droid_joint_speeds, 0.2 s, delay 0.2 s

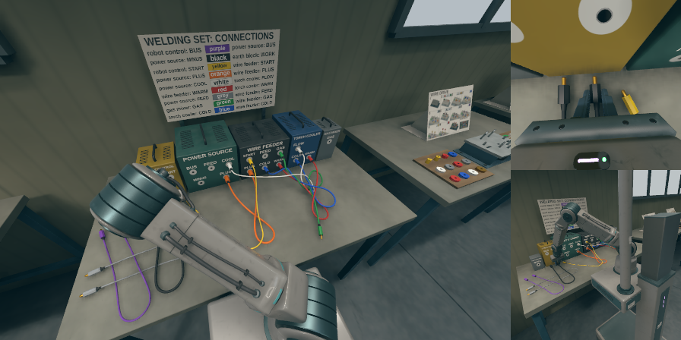R joints -59 48 -31 100 21 13 18, 597 323 16, 50 4 -87, 7 -100 0, 21. Torso joints 513. Base. Camera 3 126 681, 71 -21 -67, -29 -96 0

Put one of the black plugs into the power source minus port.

[-0.10, -0.22, -0.07, 0.25, -0.04, -0.04, -0.01, 1.00, 0.000, 0.000, 0.000, 0.00]
